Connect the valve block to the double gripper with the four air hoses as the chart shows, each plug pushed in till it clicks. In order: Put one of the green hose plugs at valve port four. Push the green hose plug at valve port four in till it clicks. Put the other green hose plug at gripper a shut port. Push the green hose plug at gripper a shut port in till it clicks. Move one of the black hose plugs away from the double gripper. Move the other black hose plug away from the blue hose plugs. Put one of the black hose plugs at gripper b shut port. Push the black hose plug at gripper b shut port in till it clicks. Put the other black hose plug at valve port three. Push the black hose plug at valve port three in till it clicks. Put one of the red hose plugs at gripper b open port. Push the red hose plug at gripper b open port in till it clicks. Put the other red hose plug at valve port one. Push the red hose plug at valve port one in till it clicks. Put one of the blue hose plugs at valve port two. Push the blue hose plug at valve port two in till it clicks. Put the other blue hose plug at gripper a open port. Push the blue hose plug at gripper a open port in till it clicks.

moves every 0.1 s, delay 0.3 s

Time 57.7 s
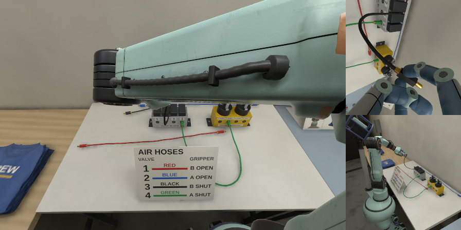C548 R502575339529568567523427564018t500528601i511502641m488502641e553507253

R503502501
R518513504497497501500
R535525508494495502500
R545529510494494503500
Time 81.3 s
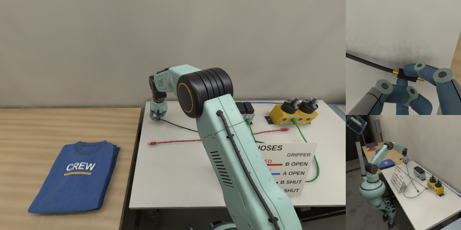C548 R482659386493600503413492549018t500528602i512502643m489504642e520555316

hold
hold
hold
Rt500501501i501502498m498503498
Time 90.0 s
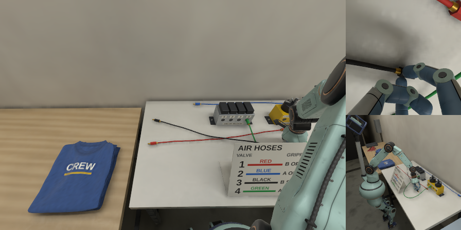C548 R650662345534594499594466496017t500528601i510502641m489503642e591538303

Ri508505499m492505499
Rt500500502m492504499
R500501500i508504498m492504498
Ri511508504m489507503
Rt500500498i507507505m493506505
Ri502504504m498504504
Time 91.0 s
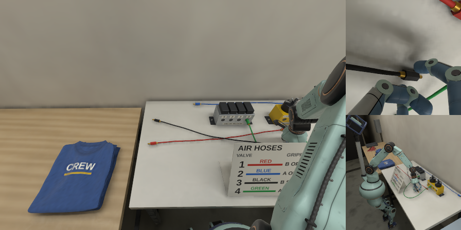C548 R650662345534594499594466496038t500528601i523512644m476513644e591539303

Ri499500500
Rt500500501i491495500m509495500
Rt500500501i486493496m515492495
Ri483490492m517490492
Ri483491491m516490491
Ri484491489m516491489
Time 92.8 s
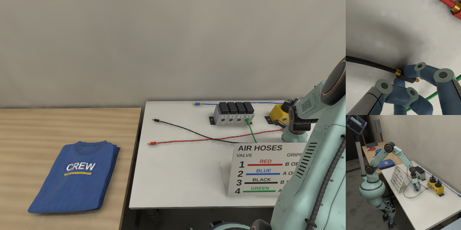C548 R650661345534594499594466496019t500528600i511503642m487500642e590538302

R500474500
R500483500
hold
hold
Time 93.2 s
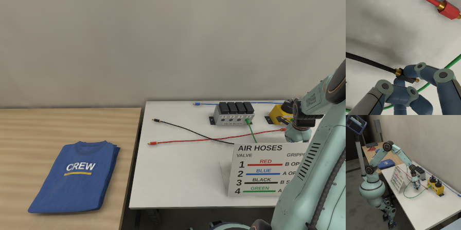C548 R650653345534594499594466496018t500528600i511503642m487500642e587533298

R500500500
hold
R500496500
R500490500
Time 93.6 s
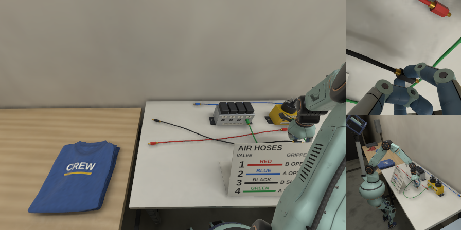C548 R650650345534594499594466496019t500528600i511503642m487500642e587532298

R500484500
R500479500
R501475500
R501473500
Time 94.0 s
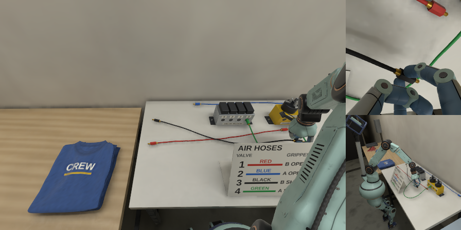C548 R650646345534594499594466496018t500528600i511503642m487500642e586530296

R500478500
R500489500
hold
hold
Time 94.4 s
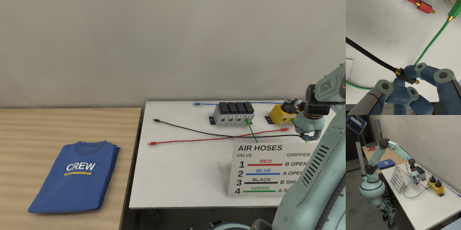C548 R650636345534594499594466496019t500528600i511504642m487500642e583526292

R500500500
hold
B498498500
B491492500
B483484500
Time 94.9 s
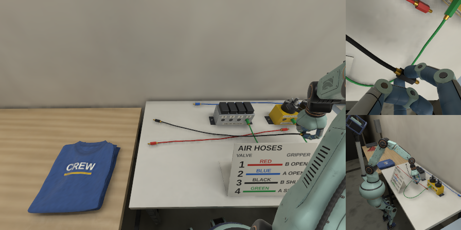C548 R650635345534594499594466496018t500528600i511504642m487500642e583526292

B475476500
B470471500
B467469500
B469471500
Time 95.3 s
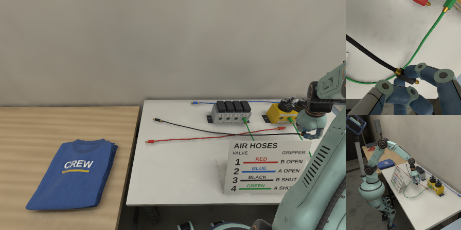C548 R650635345534594499594466496019t500528600i511504642m487500642e583526292

B473475500
B480482500
B490491500
hold
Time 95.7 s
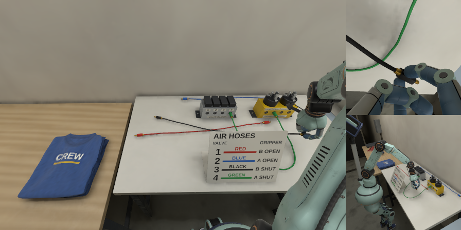C548 R650635345534594499594466496019t500528600i511504642m487500642e583526292

hold
hold
hold
hold
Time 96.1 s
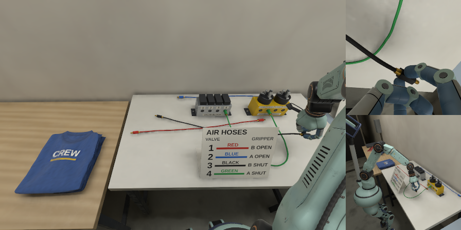C548 R650635345534594499594466496018t500528600i511504642m487500642e583526292

hold
hold
R504497507500500499500
R509494514500498499500
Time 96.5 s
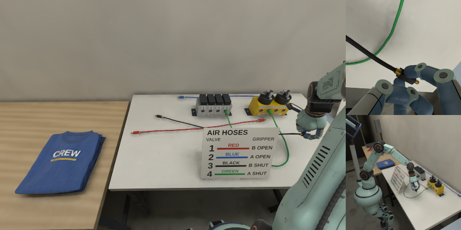C548 R650635345534594499594466496019t500528600i511504642m487500642e583526292

R510494516500492499500
R509495514500486498500
R508495513500482498500
R508496513500482499500
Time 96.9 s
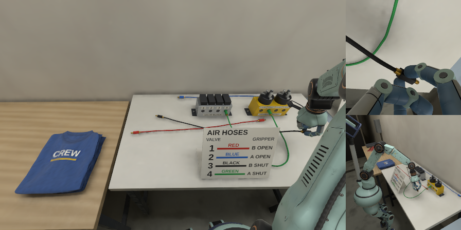C548 R653633349535594500594465501018t500528600i511504642m487500642e584528293

R508498514500482500500
R508499515501482500500
R509501514500481500500
R509501514500481500500
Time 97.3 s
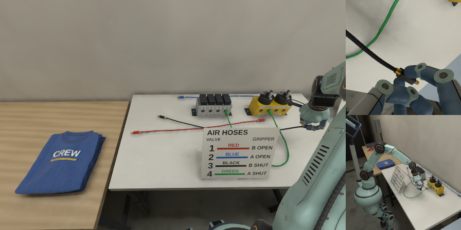C548 R656632356535593510590464526019t500528600i511504642m487500642e586529294

R508502514500482500500
R508501514500482500500
R507502515500482500500
R507501515500482500500
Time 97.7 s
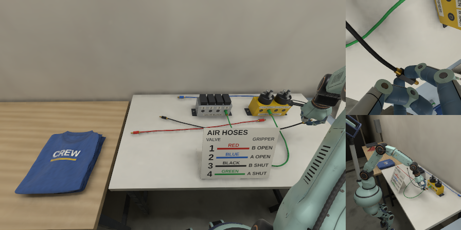C548 R660632362531593519579464549019t500528600i510504642m487500642e589531295

R506501515500481500500
R506501515500482500500
R505502516500482500500
R504502516500482500500
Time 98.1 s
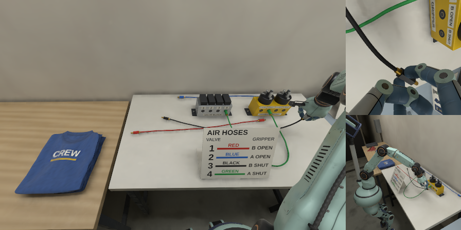C548 R662633369524593526563464569018t500528600i510504642m487500642e594535297

R503505515499482501500
R502507514499481501500
R502510512498482501500
R501513509498482501500
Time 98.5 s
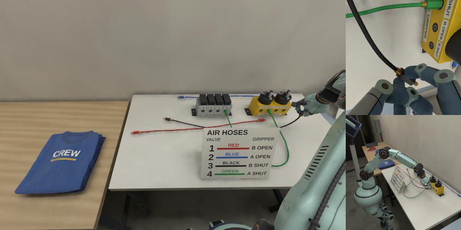C548 R664634376516594531542465584019t500528600i510505642m487499642e598541300

R501515508498482501500
R501516507498482500500
R501516506498482500500
R500517505499482500500
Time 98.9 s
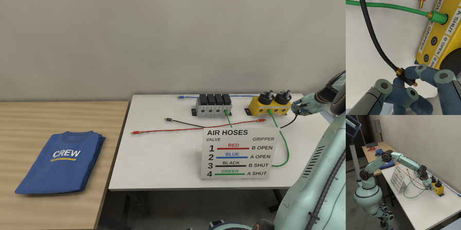C548 R664639381506595531518469593018t500528600i510505642m487499642e604549303

R500517505500482500500
R500516505500483500500
R501515505500489500500
R500514504
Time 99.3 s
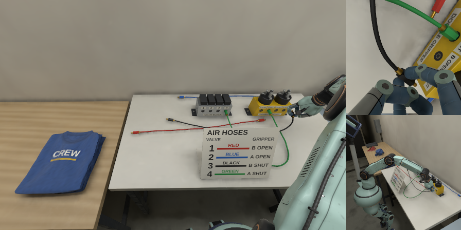C548 R664646383498596530492470595018t500528600i509505642m487499642e608557306

R500509503
hold
hold
hold
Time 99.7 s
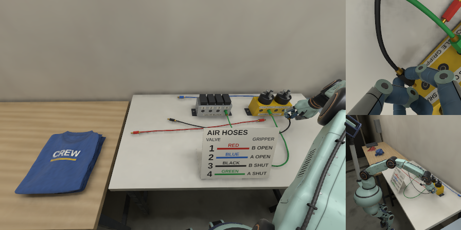C548 R664652385495596529483470594019t500528600i509506641m487499642e610563308

R497500504500497500500
R495500508499494500500
R496501509499494500500
R499501507500495500500
R500500504
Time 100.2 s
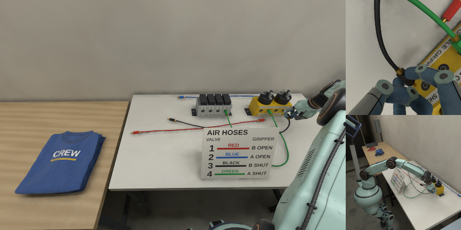C548 R663652386494596529480470593018t500528600i509506641m487499642e610565309

hold
hold
hold
R500499501
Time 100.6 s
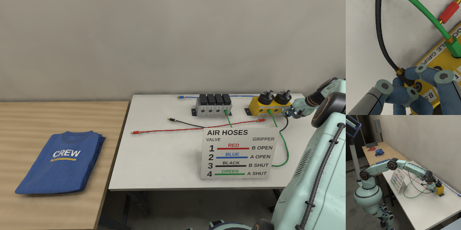C548 R662652388492596528475471592019t500528600i509506641m487499642e610568310

R499498502
R499499503
R500499504500501500500
R501500504500505500500
R502499504500509500500
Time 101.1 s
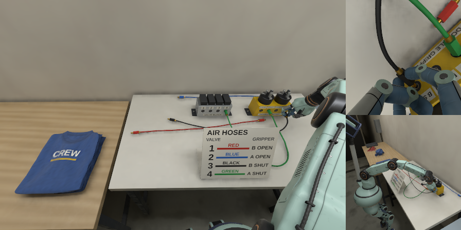C548 R662651389492596528475471592018t500528600i509506641m487499642e610568310

R503498503500509500500
R504498504500507500500
R503499504
R501500505
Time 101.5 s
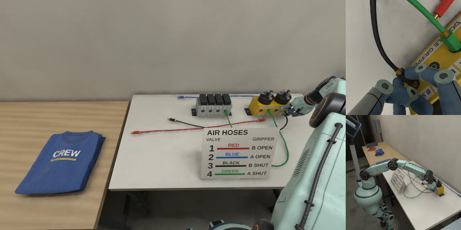C548 R663651390494596528483471594018t500528600i510504641m487498642e610568311

R500500505
R501500505
R501500505501501499500
hold
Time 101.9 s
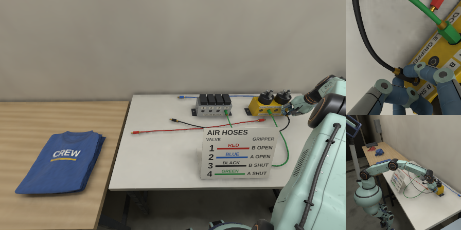C548 R663651392496596528487471595018t500528600i512501641m488497641e610570312

R500499501
R501500498
R501500498
hold
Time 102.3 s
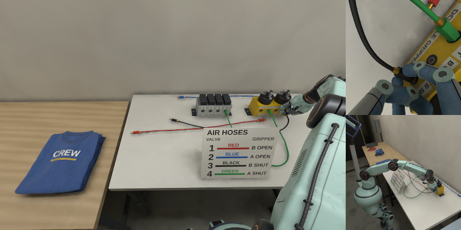C548 R663651393497596529488471595019t500528600i512500641m488496641e610570312

hold
Rt500500502i500502498m496504500
Ri508504499m492505499
Ri508504499
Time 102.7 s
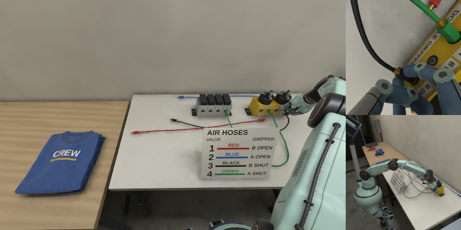C548 R663651392497596529488471595018t500528600i512502642m488498641e610569311

Ri508504498m492504498
Rt500500498i508507502m493507503
Ri503505505m497507505
Ri498503504m503505504
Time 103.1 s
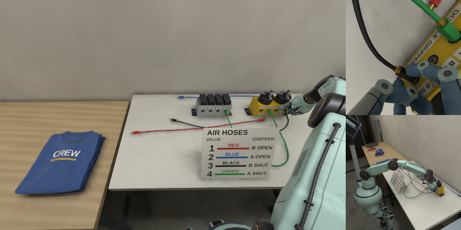C548 R664651392497596529488471595027t500528602i518505640m482502640e610569311

Ri497501503m503503503
Ri498500502m502502502
Rt500500501m500502502
Rt500500502
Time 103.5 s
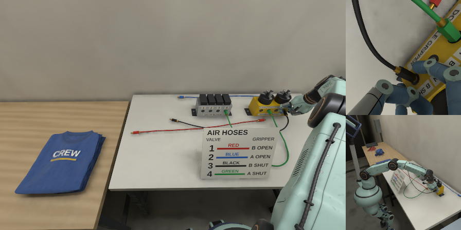C548 R664651392497596529488471595033t500528600i521511644m479509644e610569311

hold
Rt500499500
R499501495502502501500t500500501
R499502490505505501500
R499502487506507500500
R499502487505507500500
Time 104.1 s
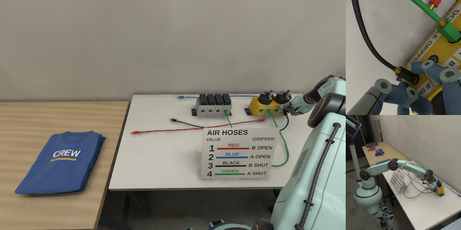C548 R663651392497596529488470595033t500528602i520511646m480512646e610568311

R500501492503504500500
hold
R500500500
hold
